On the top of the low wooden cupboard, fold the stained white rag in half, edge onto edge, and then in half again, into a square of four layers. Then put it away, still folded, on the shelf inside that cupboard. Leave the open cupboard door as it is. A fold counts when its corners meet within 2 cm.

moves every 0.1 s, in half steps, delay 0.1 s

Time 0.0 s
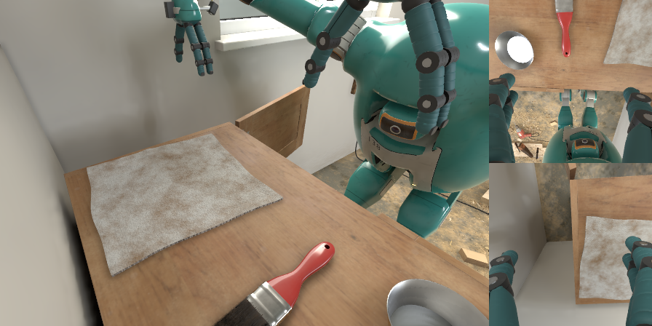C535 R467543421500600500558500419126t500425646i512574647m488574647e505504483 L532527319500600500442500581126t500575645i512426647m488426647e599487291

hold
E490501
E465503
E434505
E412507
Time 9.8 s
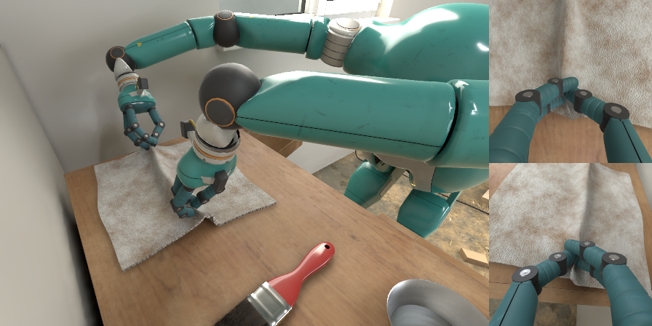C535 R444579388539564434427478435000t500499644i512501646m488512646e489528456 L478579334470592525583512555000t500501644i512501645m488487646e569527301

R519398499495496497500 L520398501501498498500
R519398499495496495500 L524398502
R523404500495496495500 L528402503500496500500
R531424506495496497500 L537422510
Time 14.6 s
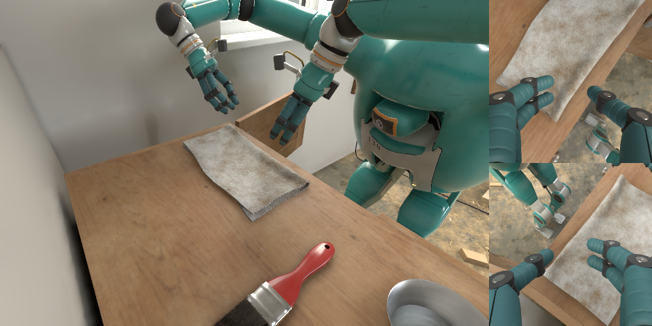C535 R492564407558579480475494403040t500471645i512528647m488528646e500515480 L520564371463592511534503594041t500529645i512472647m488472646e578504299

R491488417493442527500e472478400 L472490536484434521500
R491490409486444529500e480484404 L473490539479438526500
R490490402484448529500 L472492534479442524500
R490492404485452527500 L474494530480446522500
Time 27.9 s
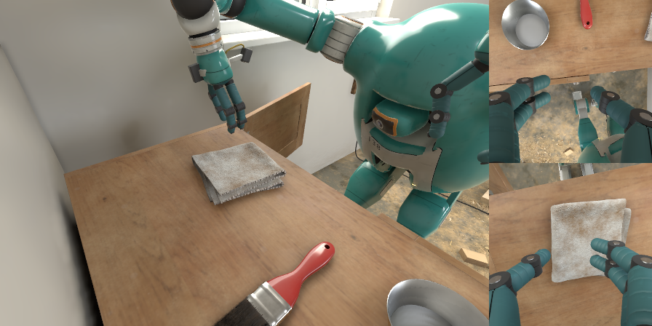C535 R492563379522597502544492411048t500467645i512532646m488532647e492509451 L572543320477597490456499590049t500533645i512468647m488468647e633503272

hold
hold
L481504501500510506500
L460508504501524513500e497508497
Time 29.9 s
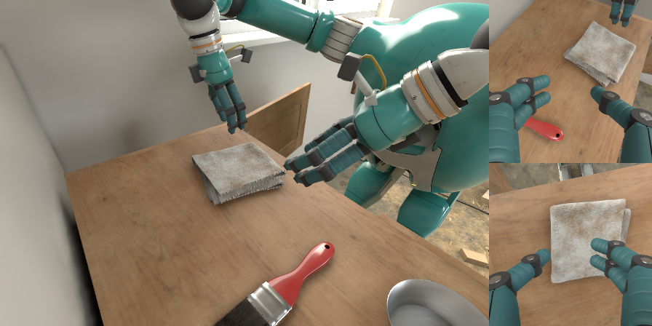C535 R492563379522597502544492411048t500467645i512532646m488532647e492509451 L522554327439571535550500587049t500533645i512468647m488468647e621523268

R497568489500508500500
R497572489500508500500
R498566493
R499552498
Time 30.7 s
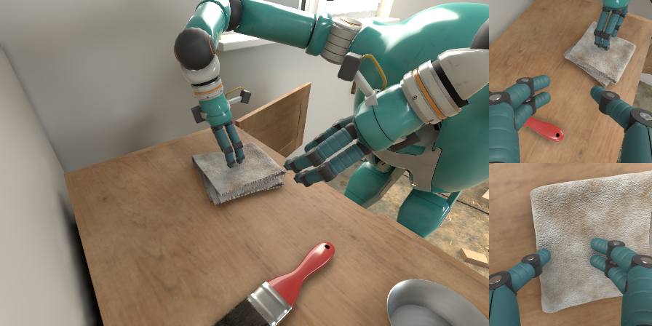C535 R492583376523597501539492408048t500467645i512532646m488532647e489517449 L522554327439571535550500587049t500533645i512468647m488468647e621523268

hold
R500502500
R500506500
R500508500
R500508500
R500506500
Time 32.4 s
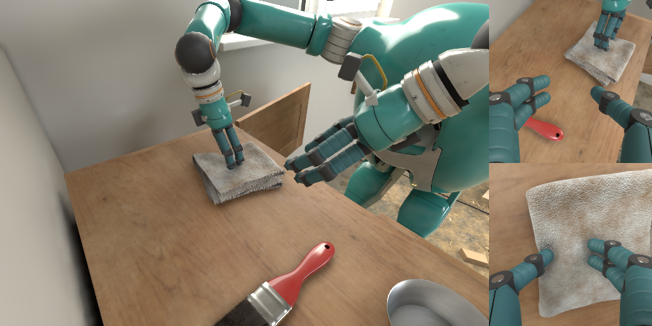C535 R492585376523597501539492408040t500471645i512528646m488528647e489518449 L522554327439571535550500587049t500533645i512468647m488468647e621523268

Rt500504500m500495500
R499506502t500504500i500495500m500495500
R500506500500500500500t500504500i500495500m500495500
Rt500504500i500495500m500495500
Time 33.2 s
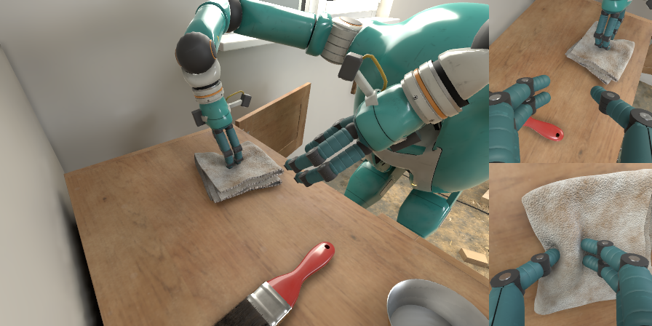C535 R492585376523597500539491408025t500479645i512520647m488522647e489518449 L522554327439571535550500587049t500533645i512468647m488468647e621523268

Ri500493499m500494499
Rt500505500i500493499m500499499
R499506504t500501500i500493499
Ri500493499
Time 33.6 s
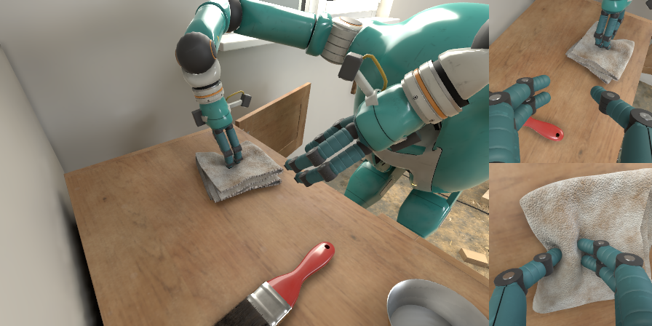C535 R492585376523597500539491408021t500481646i512516648m488521647e489518449 L522554327439571535550500587049t500533645i512468647m488468647e621523268

R499508502i500492499
Rt500502499i500497499m500499500
Rt500512496i500490496m500493498
Rt500521491i500483492m500486495
Rt500527487i500478489m500481493
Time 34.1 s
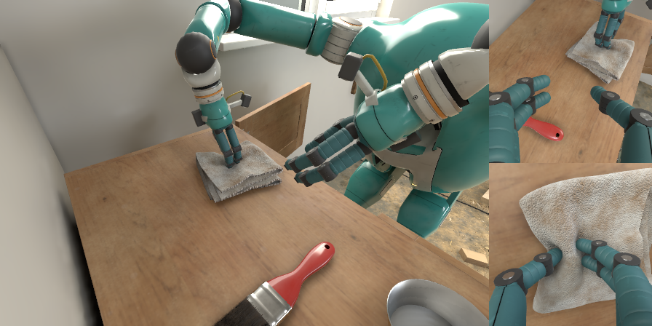C535 R492585376523597500539491408014t500485645i512513647m488519645e489518449 L522554327439571535550500587049t500533645i512468647m488468647e621523268

Rt500523488m500483494
hold
hold
R499500502t500520490 L500496500
R499490502e499500504 L500484500e496504499
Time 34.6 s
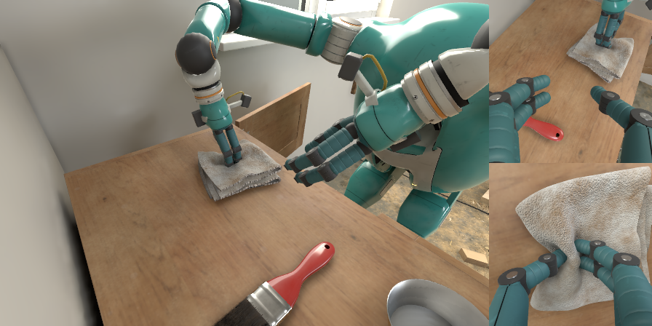C535 R492585376523597501539491408009t500488643i512512646m488516644e489518449 L522553327439571535550500587049t500533645i512468647m488468647e621523268

R498474501499500502500e498494506 L500470500499500502500e494502498
R498460499e503482505 L499458502e495494503
R500450500m500486495e503478503 L500452500e493486504
R500454500e504474501 L500456500e495480505
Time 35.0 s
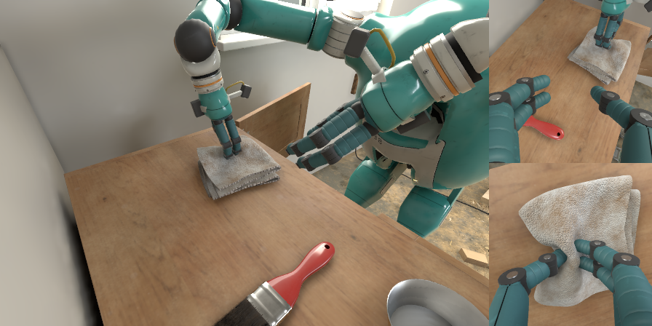C535 R492578376522598500539491408008t500488644i512512646m488515645e489516450 L522546327438571535550501587049t500533645i512468647m488468647e620523268

R499464502e504474501 L500466500e497480505
R500462500i500480491e504470499 L500464500e500474506
R501454498499500502500e506462500 L502454501499500502500e502464509
R500450500e508456500 L502450501e504460509
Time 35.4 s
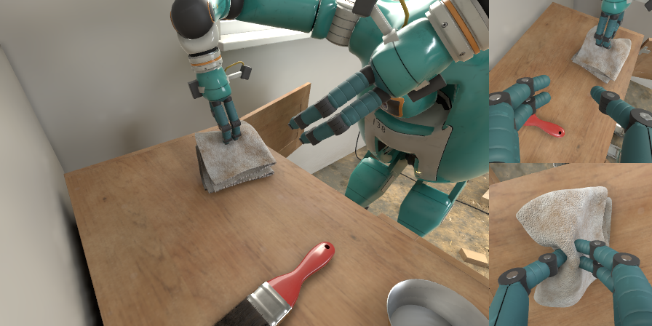C535 R491567376521598500539491408008t500488644i512511646m488515645e491508450 L523535327438570535550501587049t500533645i512468647m488468647e620516269

R499454502e510456501 L501452502e504460509
R500458500e511458499 L499458502e503462511
R500458500e513458499 L500460500498500499500e505462512
R500458500e515458500 L500458500e507462514
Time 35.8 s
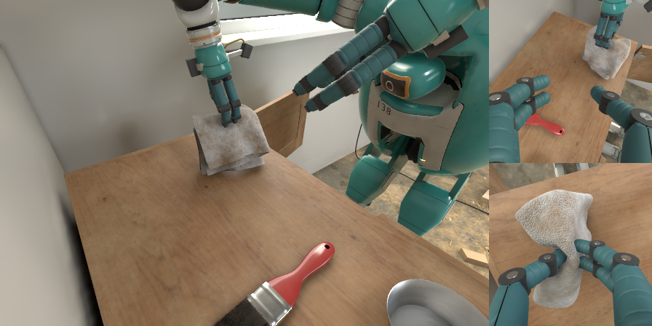C535 R491559376521598500539492408008t500488644i512511646m488515645e492501450 L523526328438570535550501587049t500533645i512468647m488468647e620510271

R502458501m500486494e517458498 L500458500e508462517
R502462501e520460495 L500464500e510464519
R500478500e522468493 L499478498502500499500e513470520
R500498500501500498500e517486492 L497498497e508488517
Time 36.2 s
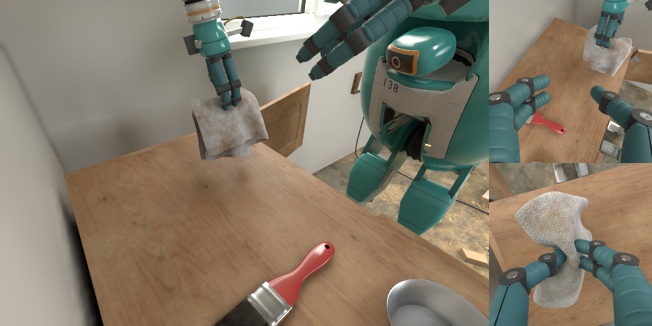C535 R492549376521598500539492408008t500488644i512511646m488515645e497490449 L523517327438570534550501587049t500533645i512468647m488468647e622500276

R500510500503500497500 L499510498503500497500e502504509
L498512499e496510501
hold
Rt500521489 L502492501498500501500
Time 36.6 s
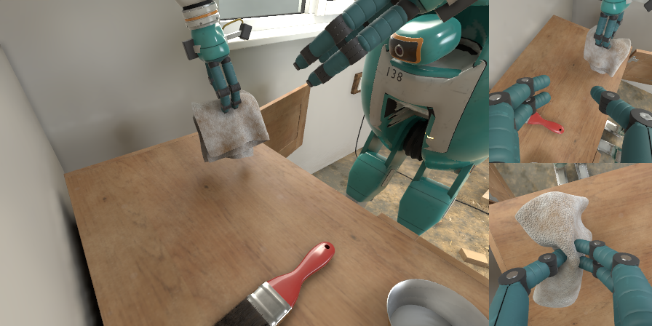C535 R491552376523597501539492408008t500488644i512511646m488515645e498491447 L522519327439571536550499587049t500533645i512468647m488468647e622501277

hold
hold
hold
hold
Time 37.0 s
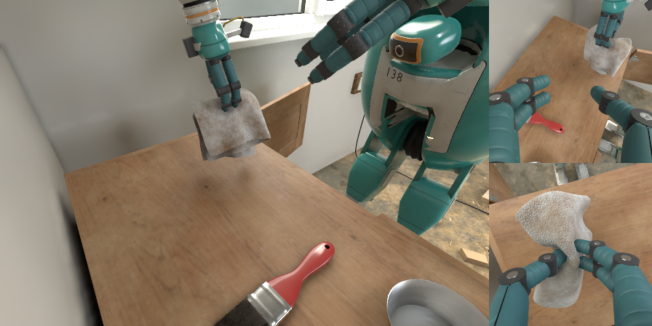C535 R492551376523597501539492408008t500488644i512511646m488515645e498490448 L522519327439571535550500587049t500533645i512468647m488468647e623500277

hold
hold
hold
hold
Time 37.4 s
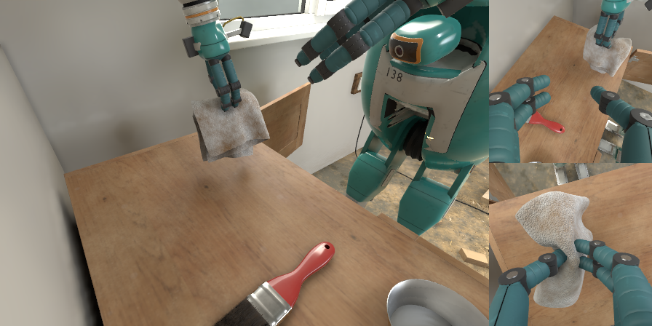C535 R492551376523597501539492408008t500488644i512511646m488515645e498490448 L522519327439571535550500587049t500533645i512468647m488468647e623500277

hold
hold
hold
hold
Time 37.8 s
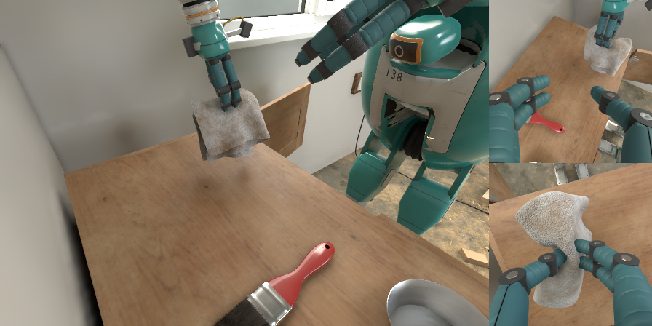C535 R492551376523597501539492408008t500488644i512511646m488515645e498490448 L522519327439571535550500587049t500533645i512468647m488468647e623500277

hold
hold
hold
hold
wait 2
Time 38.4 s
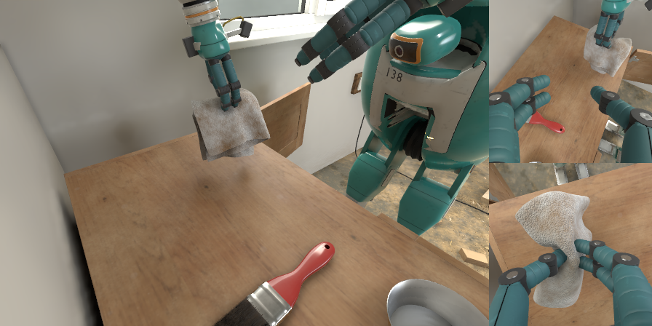C535 R492551376523597501539492408008t500488644i512511646m488515645e498490448 L522519327439571535550500587049t500533645i512468647m488468647e623500277

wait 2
E499503
E495521
E488552
E481582
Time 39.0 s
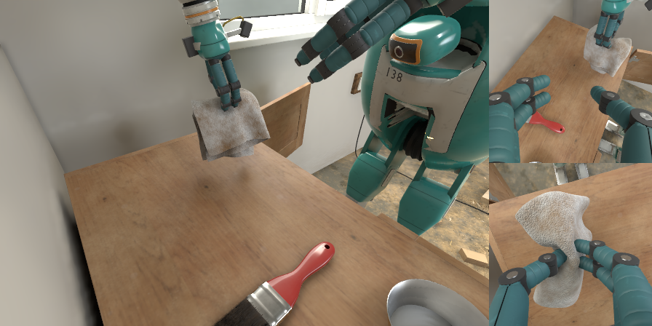C535 R492551376522597501539492408008t500488644i512511646m488515645e498490448 L522519327439571535550500587049t500533645i512468647m488468647e623500277

E477599
E478595
E484570
hold
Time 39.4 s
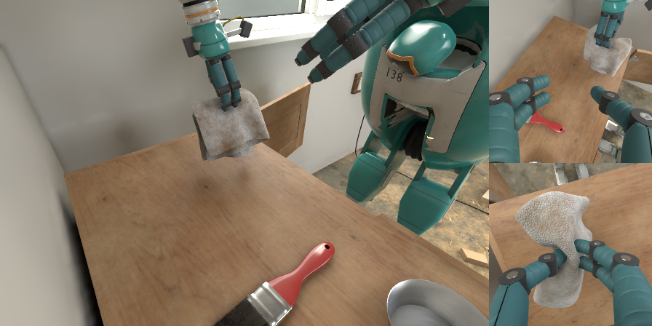C535 R492551376522597501539492408008t500488644i512511646m488515645e498490448 L522519327439571535550500587049t500533645i512468647m488468647e623500277

hold
hold
hold
hold
hold
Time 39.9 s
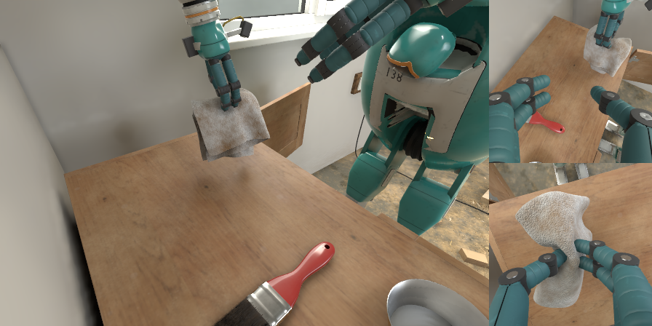C535 R492551376522597501539492408008t500488644i512511646m488515645e498490448 L522519327439571535550500587049t500533645i512468647m488468647e623500277

R504500503498500500500
R518500515494498497500
R535502529489494492500
R557504544481490487500
R575504556476488485500
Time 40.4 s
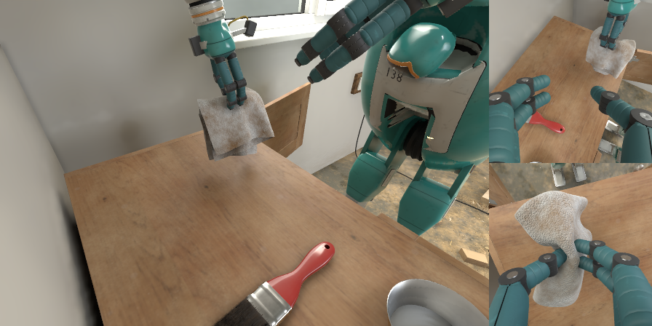C535 R497551380526597496541485410008t500488644i512511646m488515645e498491458 L522519327439571535550500587049t500533645i512468647m488468647e623500277

R584504564472488482500
R588504566472488480500
R588504566472488480500
R588504566472486482500
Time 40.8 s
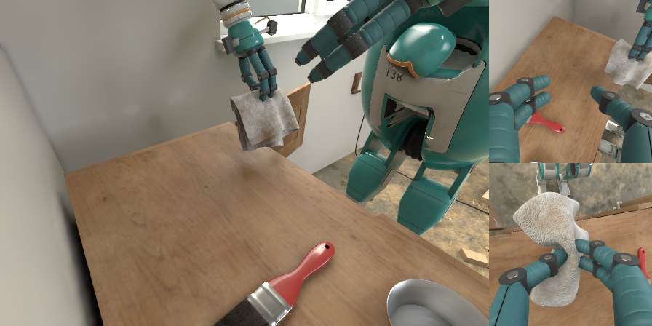C535 R513552392537591482545466418007t500489643i512512646m488515645e502491476 L522518327439571535550500587049t500533645i512468647m488468647e623500277

R588508566470486482500
R587516562470488480500
R578538553474494482500
R565564539478500487500m500485494
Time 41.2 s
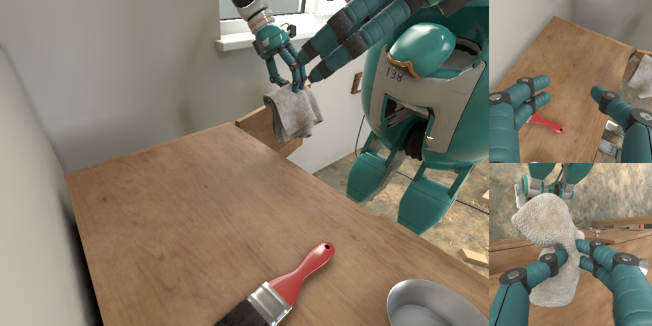C535 R535555406551579466546441433007t500490643i512512646m488515645e515488499 L522518327439571535550500587049t500533645i512468647m488468647e623500277

R546588520485510490500t500519490
R528602504493516495500
R517608494494518497500
R511608489496520499500
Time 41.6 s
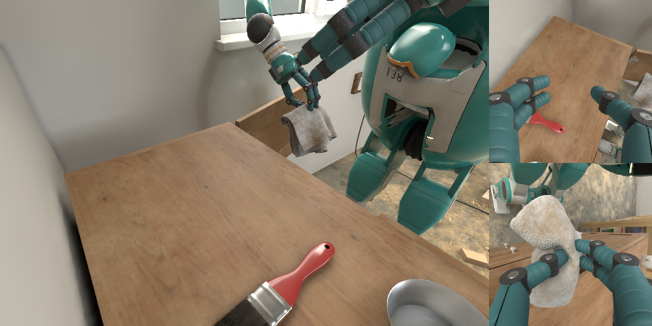C535 R544574409552572454537432436007t500490643i512512647m488516645e515497501 L522519327439571535550500587049t500533645i512468647m488468647e623500277

R511608489496520499500e488566482
R511608489496520499500e492570481
R511608489498520500500
R510608489498522500500
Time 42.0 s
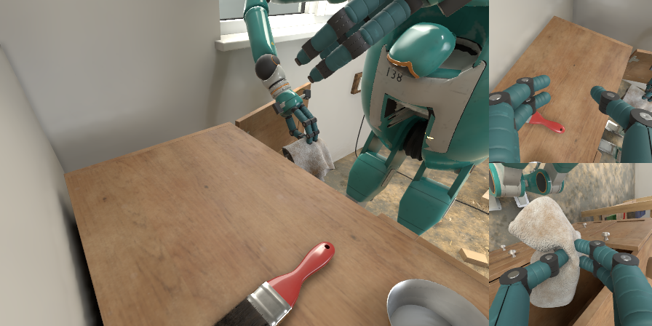C535 R546598406546569445526430434006t500490643i512512646m488516645e514513497 L522518327439571535550500587049t500533645i512468647m488468647e623500277

R500606484496522499500
R487600476494524499500i500480491
R468578467490534503500
R451554459487544506500
